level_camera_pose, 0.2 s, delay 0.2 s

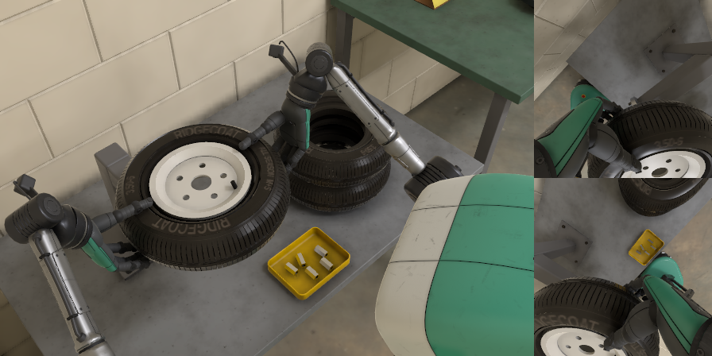R -52 797 780, -73 36 -59, 28 93 22, 91, tips 16 -6 125, 21 101 125, 4 98 126, -12 99 122, -27 95 107. L -248 802 622, 73 32 60, 25 -95 21, 90, tips 15 6 125, 21 -99 126, 4 -98 125, -13 -97 122, -28 -94 107. Base. Camera 1208, -3 74 67, 100 4 0
R487699445427536441528593522091t500500500i500500500m500500500r500500500l500500500 L438700405573532560525405521090t500500500i500500500m500500500r500500500l500500500 B500500500

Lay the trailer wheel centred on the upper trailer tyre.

R488699446427534441527594521077t496551498i500466502m501479498r500490501 L439700407573533560525406522075t502448498i500529502m500523498r501511501 B542416436
